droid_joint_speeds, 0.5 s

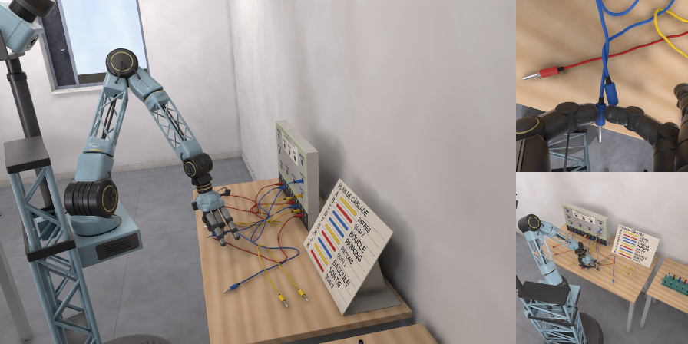R joints -49 36 -66 143 61 26 19, 459 -110 81, 7 -20 -98, 6 -98 20, 6, tips 0 -17 158, 30 102 173, 0 13 160, -30 101 173. Torso joints 471. Base. Camera -82 -1439 888, 45 81 -37, 86 -51 -7

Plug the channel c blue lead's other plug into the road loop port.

[-0.25, -0.23, -0.32, -0.28, -0.74, 0.37, -0.41, 1.00, 0.000, 0.004, -0.004, 0.000, -0.008, 0.003, 0.000, -0.006, -0.004, 0.000, -0.008, 0.004, -0.002, 0.000, 0.000, 0.000]
